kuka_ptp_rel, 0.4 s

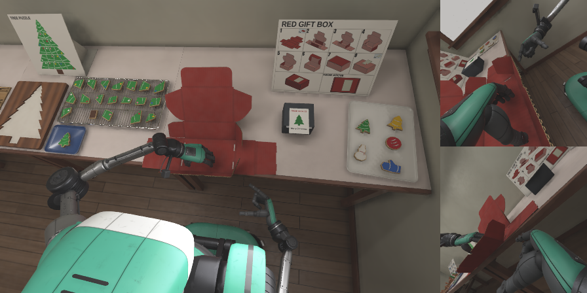R joints -36 12 13 109 126 -51 -28, 310 -178 792, 24 97 -2, 97 -24 -1, 72, tips 15 -12 123, 15 106 124, 6 43 74, -10 40 66, -21 39 60. L joints 68 44 -77 108 82 -56 -25, 426 27 831, -1 2 -100, -13 99 3, 80, tips 15 0 124, 21 -95 125, 4 -94 125, -12 -95 122, -27 -94 107. Torso joints 237. Base. Camera 149 -210 1764, 36 16 -92, 13 -98 -12

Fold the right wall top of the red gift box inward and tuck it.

R: PTP_REL {A1 0.04, A2 0.05, A3 -1.56, A4 -1.66, A5 3.39, A6 0.84, A7 -3.34}
R: GRIP(71.4)
L: PTP_REL {A1 -0.33, A2 -1.73, A3 -0.74, A4 -0.86, A5 -0.64, A6 0.10, A7 -0.33}
L: GRIP(79.6)
